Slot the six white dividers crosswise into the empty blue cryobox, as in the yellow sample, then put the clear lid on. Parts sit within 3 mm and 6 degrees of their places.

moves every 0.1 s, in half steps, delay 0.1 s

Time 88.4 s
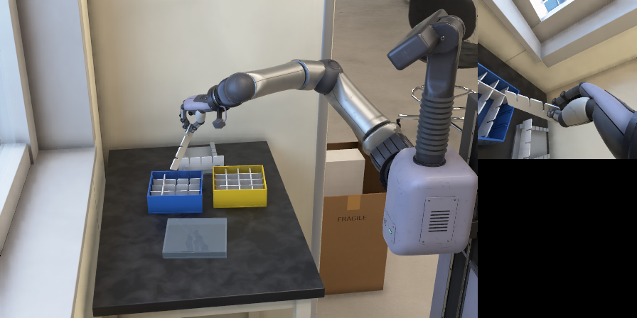C527 R471669631482592534411470534000t512535604i518544605m505543604r491536546e558645657

R479490451532470476500e469484454
R479492451532470476500
R479496451532470476500
R481502451532470476500
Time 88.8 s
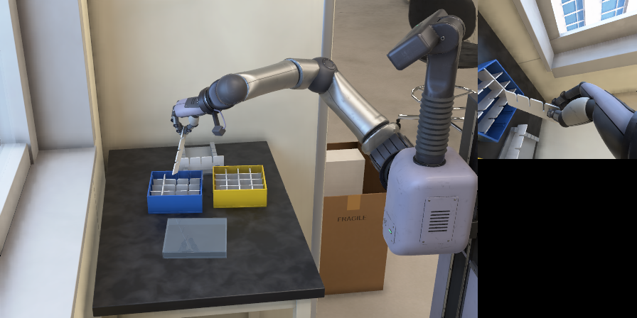C527 R468668624488587548403478514000t512535604i518544605m505543604r491536546e553641650

R480508449532470476500
R481514451532470476500
R483514455531472478500
R485514465525478482500
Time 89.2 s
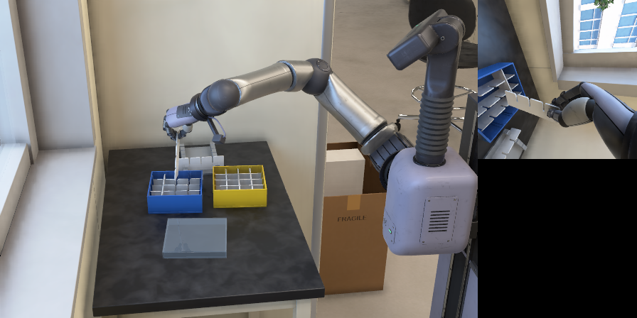C527 R465669617490579561401491495000t512535604i518544605m505543604r491536546e548640642

R490510473519484487500
R495504482
hold
hold
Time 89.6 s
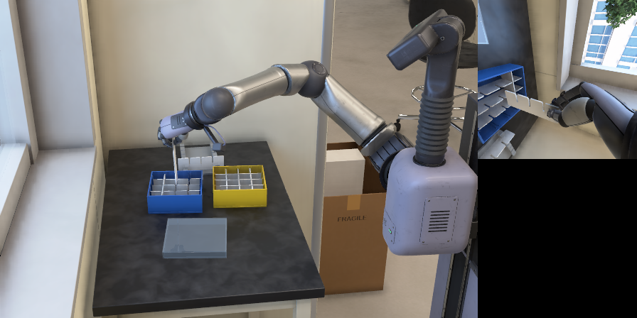C527 R462671613490572569401501485000t512535604i518544605m505543604r491536546e546639637

hold
hold
Rt501526487m499487493
hold
hold
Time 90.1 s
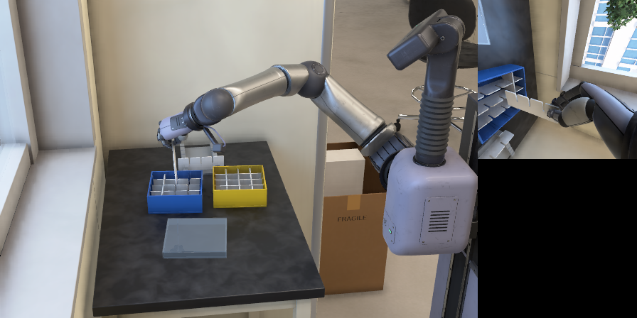C527 R462671612490572569401501484000t512535604i518544605m505543605r491536546e546639636

R504498500
hold
Rt502527486i498485493m498486492
hold
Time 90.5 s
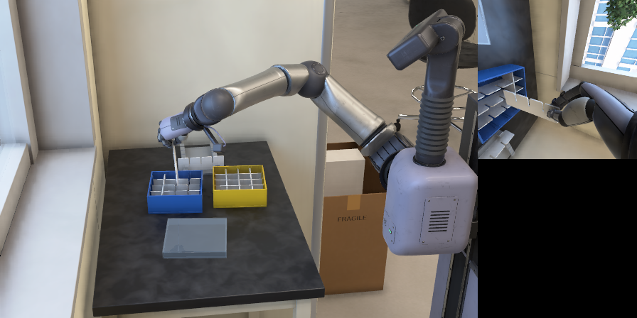C527 R462671612490572569401501484000t512534604i518544605m506543605r491536546e546639636

hold
R502498496500502504500
R502500496501502508500
R502500494501504510500
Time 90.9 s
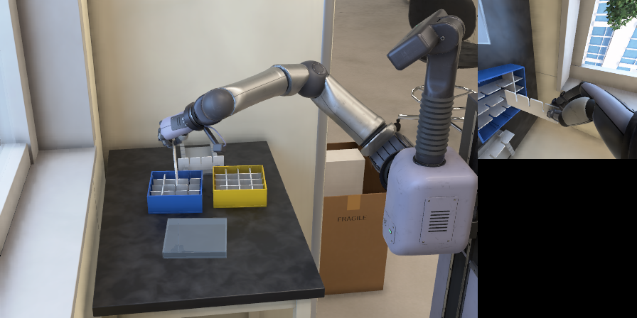C527 R462671612490572569401501484000t512534604i518544605m505543605r491536546e546639636

R502502496
R502504496500502506500
R502506498
R502512498e494510506
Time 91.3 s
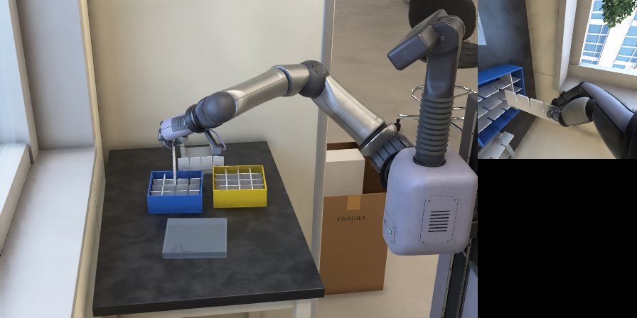C527 R462671612488571569401497486000t512534604i518544605m504543605r491536546e546639636

R502520498
R502526498
R502530498
R502530498
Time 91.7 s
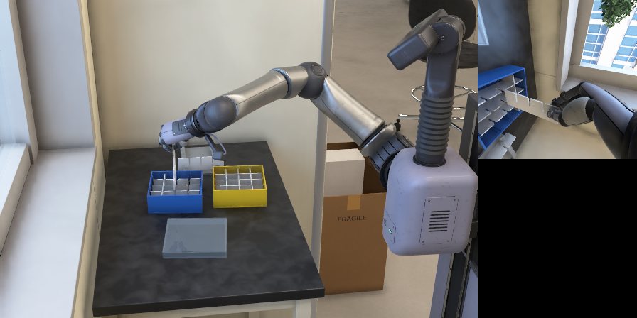C527 R462674612487571569401496486000t512534604i518544605m504543605r491536546e545641637

R502528498
R502520498
hold
hold
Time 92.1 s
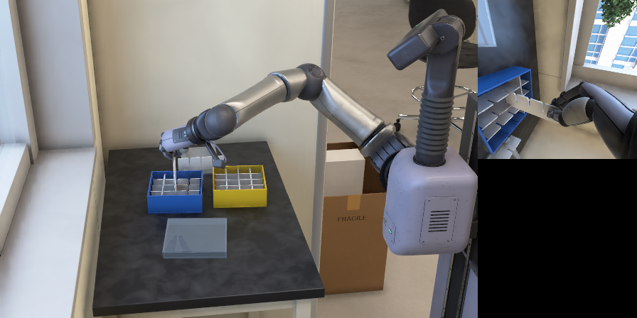C527 R462678612487571569401496486000t512534604i518544605m504543605r491536546e545642638

hold
hold
Rt501520490i499488494m500490494
Rt500507497i500496498m500497498
Rt500499500i499501500m500501500
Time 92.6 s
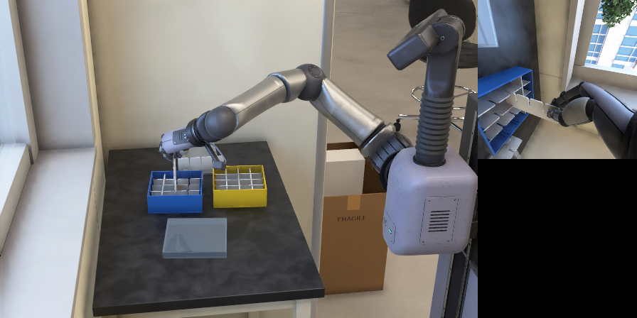C527 R462679612487571569401496486000t512534604i518544605m504543605r491536546e544642638

Rt500499500i497503500m500502500
Rt500498500i499504500m500503500
Rt500497500i500504500m500504500
Rt500488500i500512500m500513500r500499504
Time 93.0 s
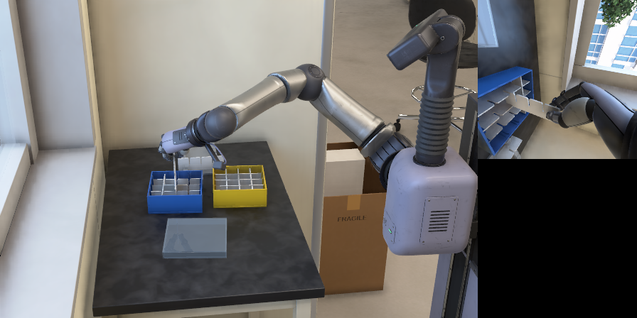C527 R462679612487571569401496486001t512532604i518546605m504545605r491536546e544642638

Ri501511500m501512500r500498506
Rt501492500r500498507
hold
Rr500500503
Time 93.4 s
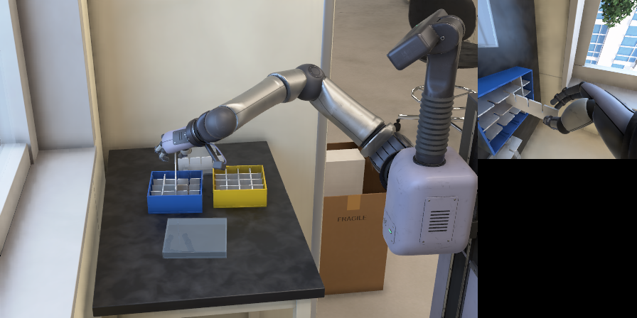C527 R462679612487571569401496486024t512521604i519557605m505557605r492534552e544642638

Rr500500502
hold
R500498500492502499500
R500496502484502497500
R500496504472504496500
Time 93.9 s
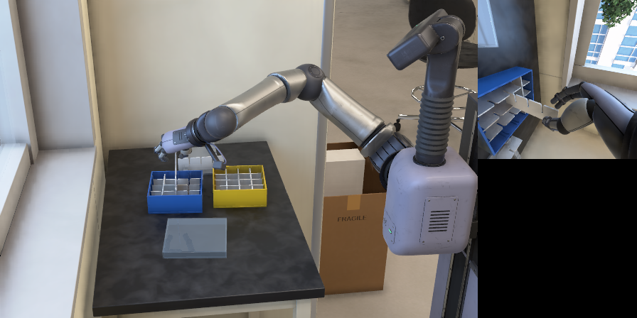C527 R462679612487571569401496486025t513520604i519558605m505558605r492534555e544642638

R500494504462504495500
R500494506456506495500
R500494506452506495500e509520535
R500494506452506495500
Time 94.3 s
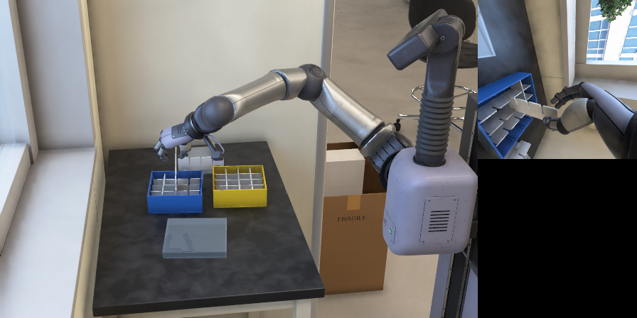C527 R462679612491583555401497489025t513520604i519558605m505558605r492534555e546643641

R500496506449506494500
R500496506449506494500
R500496506449506494500
R500496506451504493500
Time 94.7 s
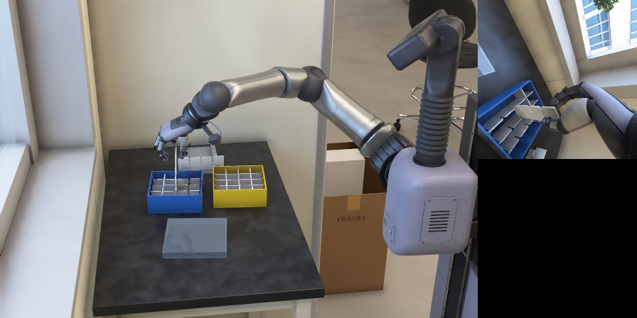C527 R462679613495595531400497493025t513520604i519558605m505558605r492534555e547646647

R501496508451504493500
R501498510450504496500
R501500512450504496500e513536539
R501500514450502498500
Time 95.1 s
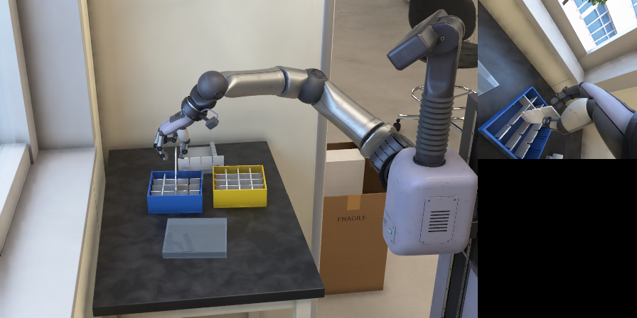C527 R462679613499600505400500496025t513520604i519558605m505558605r492534555e548650652

R501502514450500498500
R501502516450500500500
R501502516450500500500
R501502516450500500500
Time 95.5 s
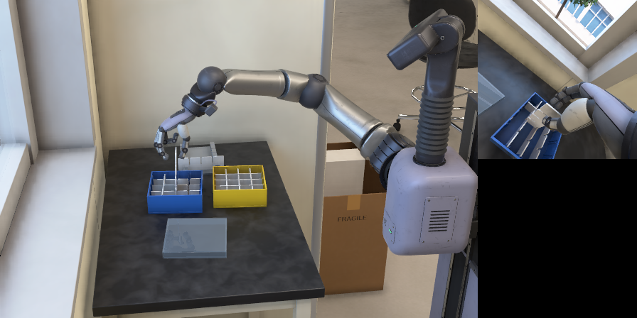C527 R462680615501597478400500497025t513520604i519558605m505558605r492534555e551656658

R501504514450500500500
R501504514450500500500
R501504514450500500500
R501504514450500498500
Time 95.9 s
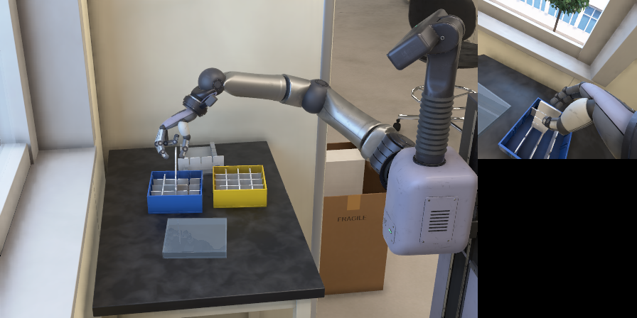C527 R462680616502588452400500496025t513520604i519558605m505558605r492534555e553661663

R501506514450500498500
R501510512450500498500
R501518510450500500500
R501522508450500500500
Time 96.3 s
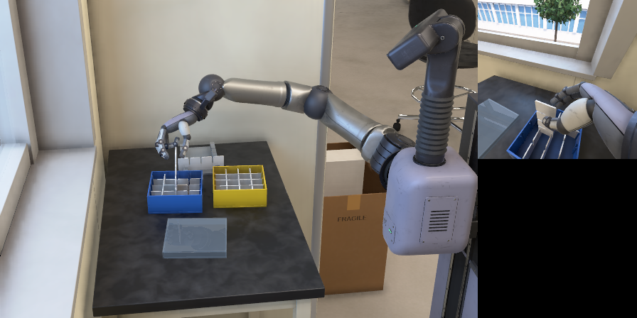C527 R462680618503574433400500496025t513520604i519558605m505558605r492534555e555667666

R500524506450502500500
R502524506450502500500
R502524504450502500500e507550512
R502526504452500497500
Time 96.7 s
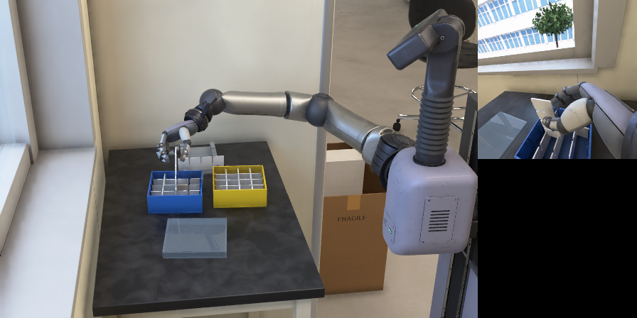C527 R462684618503550414400500497025t513520604i519558605m505558605r492534555e557674669

R500524504456500497500
R500518504464500499500
R500512502474500500500
hold
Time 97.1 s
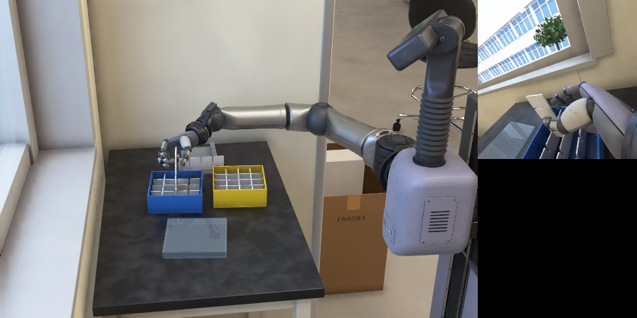C527 R462686619503530405400500497025t513520604i519558605m505558605r492534555e558680670

R502502500
hold
hold
hold
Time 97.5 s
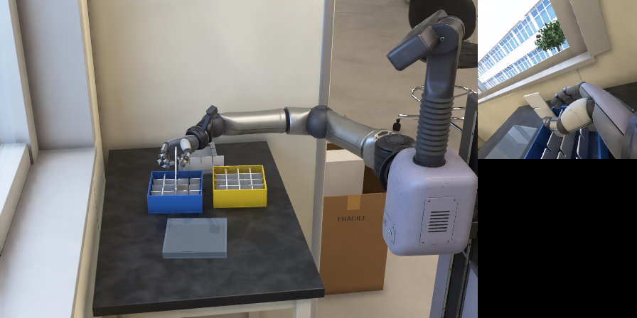C527 R462688619503521402400500497025t513520604i519558605m505558605r492534555e558682670

R504500496498502500500
R504500494t500504500i500497500m500496500
R504500494t500505500i500496500m500495500
Rm500495500
Rt500504500i500496500m500495500
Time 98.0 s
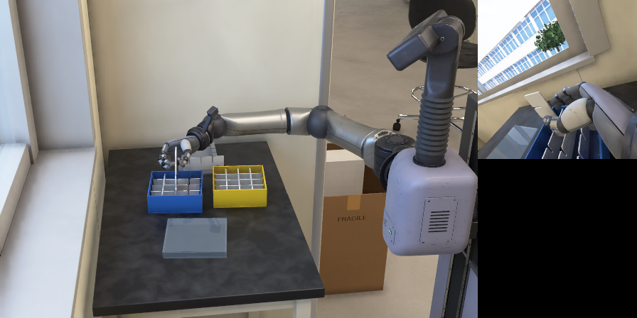C527 R462688619503520402400500497020t513523604i519556605m505556605r492534555e559682670

R502500498t500503500i500496500m500495500
Rt500504500i500496500m500495500
Rt500504500i500496500m500495500
Rt500504500i500496500m500495500
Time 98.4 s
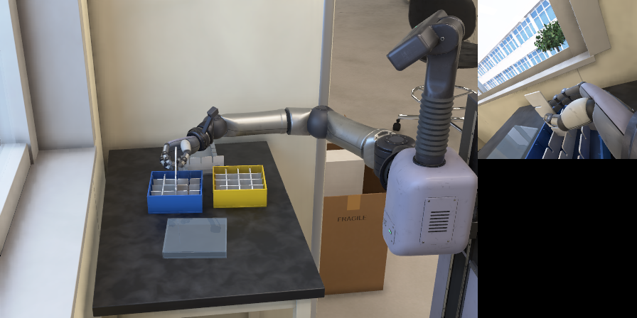C527 R463688619502520402400500497011t513527604i519552605m505550605r492534555e559682670

Rt500504500i500496500m500495500
Rt500504500i500495500m500495500
Rt500504500i500495500
Rt500499500i500495500m500500499
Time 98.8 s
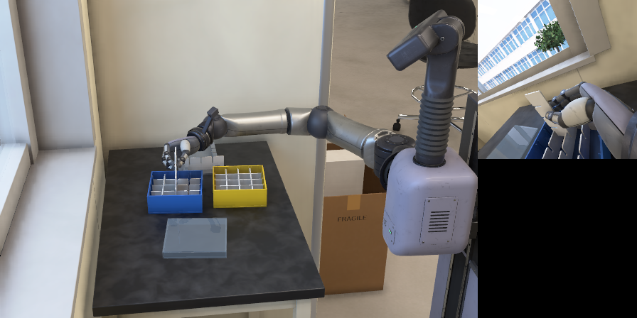C527 R463688619502520402400500497002t513531605i520547605m505545606r492534555e559682670

Rt500506498i500498499m500496498
Rt501518493i498494497m499490495r500500498
Rt503528486i497490494m499486492
Rt504529485i497488494m498485491r500500497
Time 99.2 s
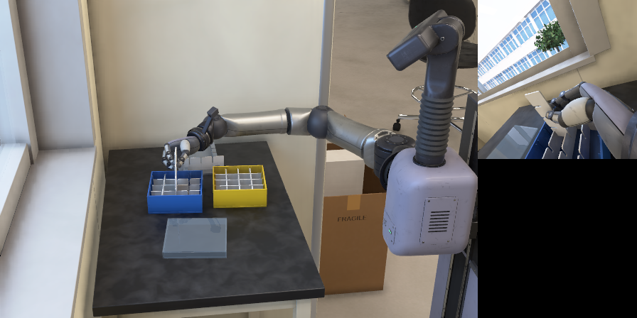C527 R463688619502520402400500498000t513532604i519544605m505543605r492534555e559682670

Rt504528485
Ri499487494m499484491r500500498
Rm498485491r500500498
Rr500500498
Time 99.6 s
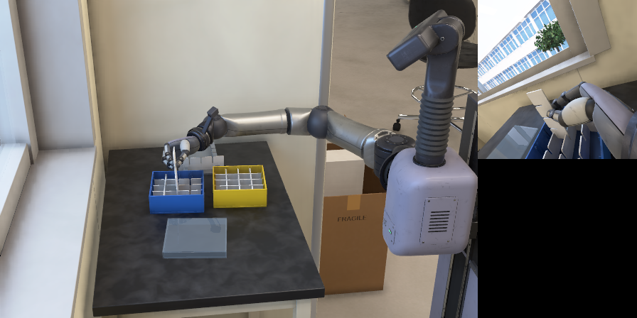C527 R463688619502520402400500498000t513534604i516544604m506543605r492534552e559682670

hold
Rr500500498
hold
R502496498
R502480498t503528485i502487493r500501498
R502462498502500500500
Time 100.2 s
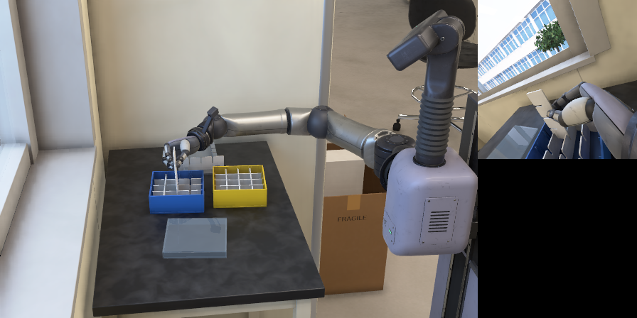C527 R463688619502520402400500498000t513534604i515543604m505543605r492534549e559682670

R502448496512500501500
R502446496522500502500
R502450494534500504500i501487494r500501500
R502460494542502503500
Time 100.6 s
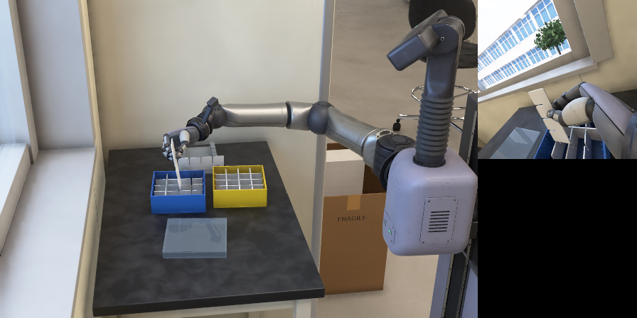C527 R463681618502527404400499497000t513534604i515544604m505542605r492535547e559679670

R501470492546502505500
R501480490548502505500t501527485i498488494r500501499
R501488490550502504500i498489495
R501490492550502504500
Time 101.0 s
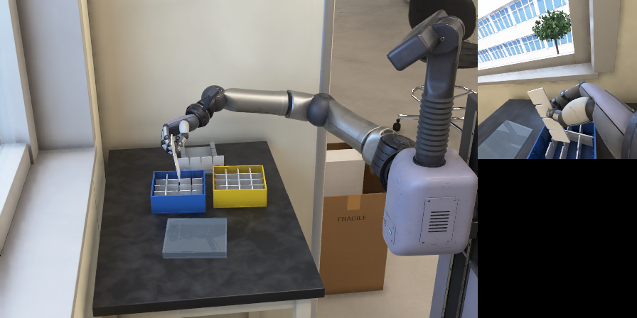C527 R463677618501550413400498498000t513534604i518544605m505542605r492536547e558673669

R501492492550502504500e489474489
R501492490550502504500e493474488
R501492490550502504500i496491496m498485490
R501494490548502505500
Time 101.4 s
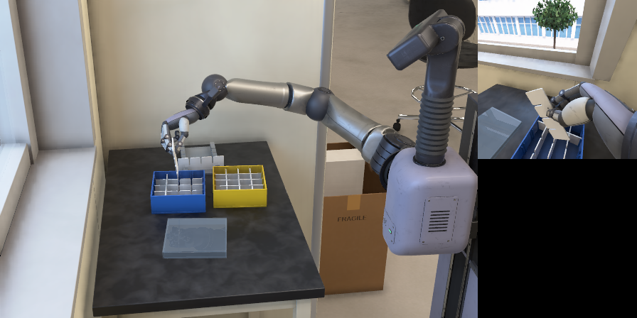C527 R462677617499571430400496498000t514534604i521544605m505543605r492536546e557668667

R503498488548502505500
R503504490548502505500i497488494
R501510488550502504500
R501514488550500504500
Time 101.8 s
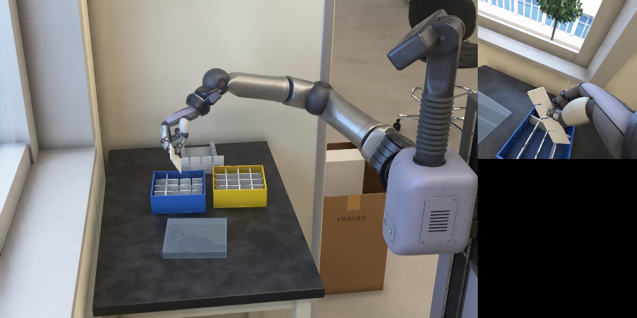C527 R463678616496587451400494498000t514535604i520545605m506543605r492536546e555663665

R501516488550500504500
R501518488550502504500
R501518488548502505500
R503520488548502505500
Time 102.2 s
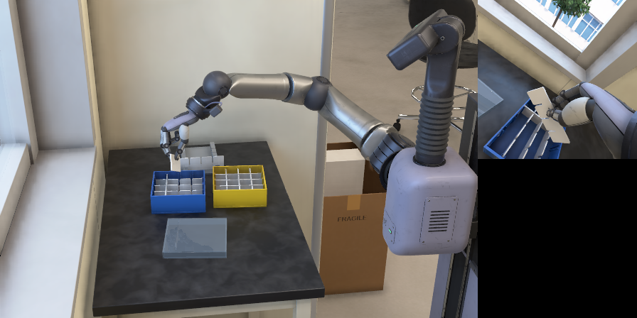C527 R462681616494597476400493496000t514535604i520544605m506543605r492536546e554658662

R503520488548502505500e484482477
R503524488550502504500
R501526488548502505500
R501528488544500505500
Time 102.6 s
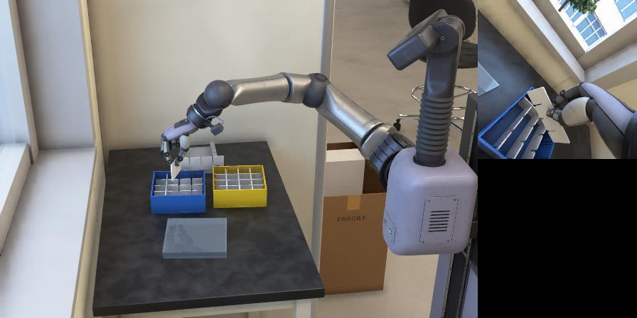C527 R463685615491600502400491495000t514535604i520544605m506543605r492536546e552655658

R501524490534500504500
R502518494524500502500
R502510496514500501500
hold
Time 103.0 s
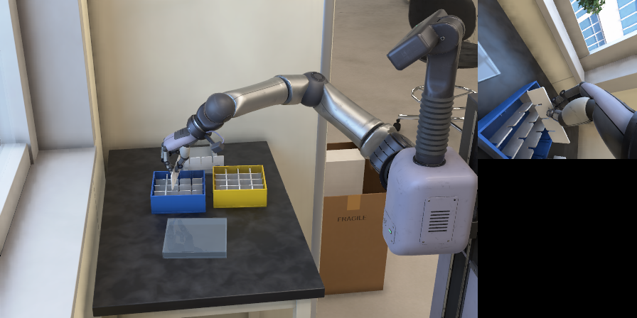C527 R462689614489597520401491494000t514535604i520544605m506543605r492536546e549653655

hold
hold
hold
R504500498502494502500
R508500497502490502500
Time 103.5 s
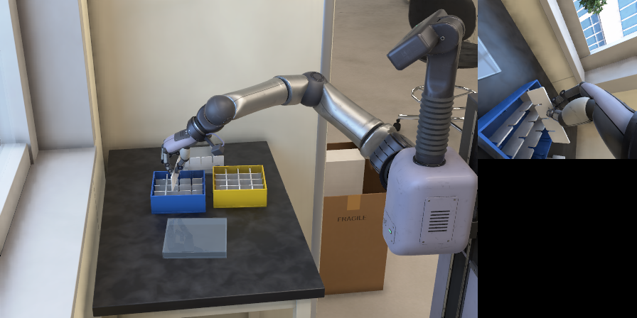C527 R462689614489597522401491493000t514535604i520544605m506543605r492536546e549652654

R510500499502484502500
R512502499502480502500
R510502499500482502500
R508502499500486500500
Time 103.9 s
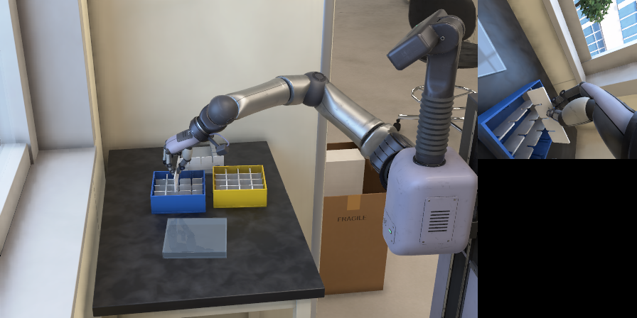C527 R464690614486597522402490485000t514535604i520544605m506543605r492536546e550653656

R506502500500492500500
R504504498
R502508498
R502512498
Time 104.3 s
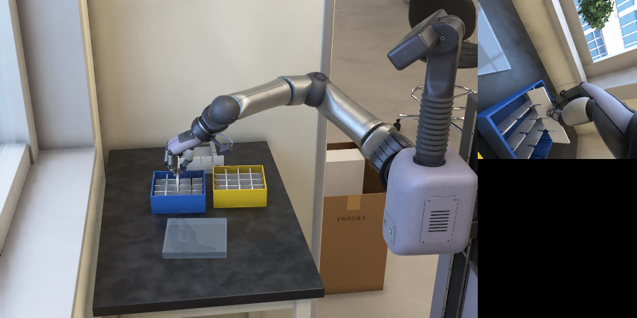C527 R464691614485597522403490480000t514535604i520544605m506543605r492536546e552654658

R502514500
R502514500
R502514498
R500516498
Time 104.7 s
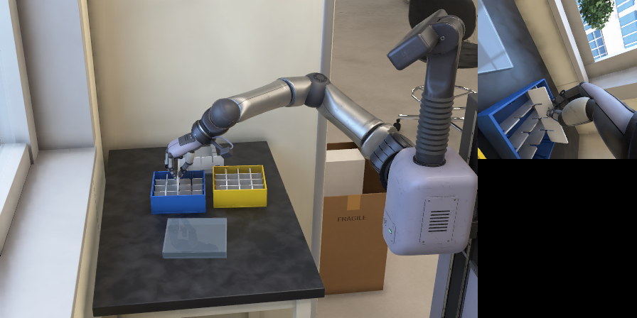C527 R464693615485597522403489480000t514535604i520544605m506543605r492536546e552655658

R500514498
R500514498
R502514498
R502514498
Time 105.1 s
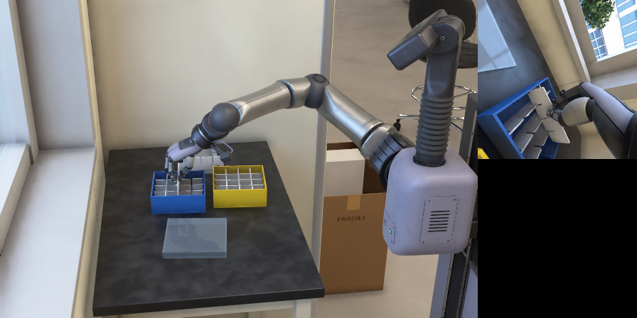C527 R464695614485597522403490480000t514535604i520544605m506543605r492536546e551655658

R502514500
R502514500
R502514498
R502514498
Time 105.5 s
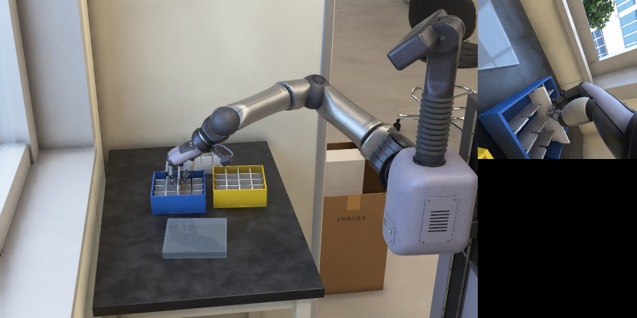C527 R464698615485597521403490480000t514535604i520544605m506543605r492536546e551656658

R500514498
R500514498e498512504
R502514498
R502514498
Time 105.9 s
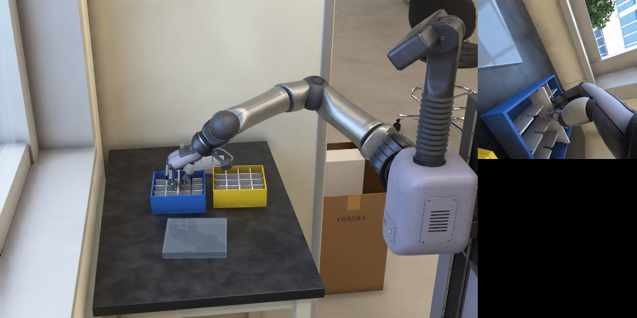C527 R464700614485597522403490480000t514535604i520544605m506543605r492536546e551657659

R502514498
hold
hold
Rt500526487m498484490
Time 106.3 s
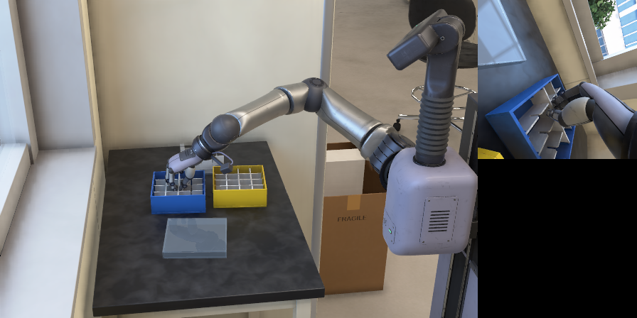C527 R464703614485597521403490480000t514535604i520544605m506543605r492536546e551658659

hold
hold
Rt500517493i498493497m499490494
Rt500503499i500499500m500498499
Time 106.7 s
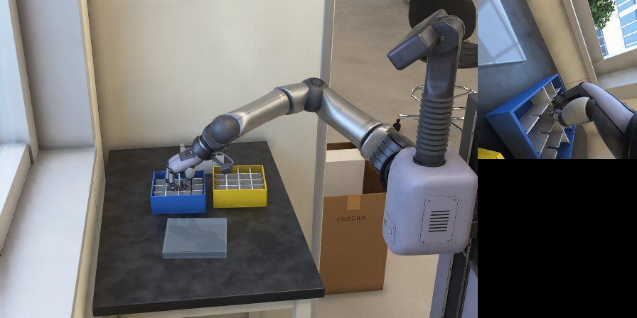C527 R464703614485597521403490480000t513534604i520544605m505542605r492536546e551658659

Rt500499500i500501500m500501500
Rt500498500i500503500m500502500
Rt500497499i500504499m500503499
Rt500497500i500504500m500504500
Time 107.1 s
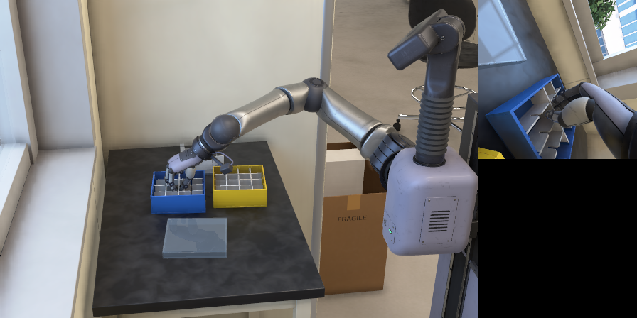C527 R464703614485597521403490480001t514532604i520547605m505545606r492536546e551658659

Rt500497500i500504500m500503500
Rt500499500
R502492498i501502500
R502472498
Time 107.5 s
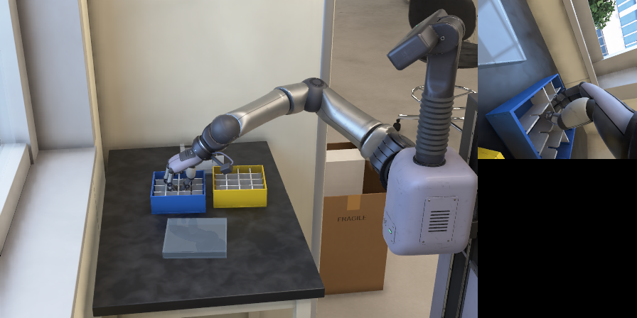C527 R464703614485597521403490480007t514529604i520550605m505548606r492536546e551658659

R502448496
R504422494t500499500i500499500m500503500r500499503
R508410495498502502500r500499504
R514412505492510505500t499499501i499499501r500500505
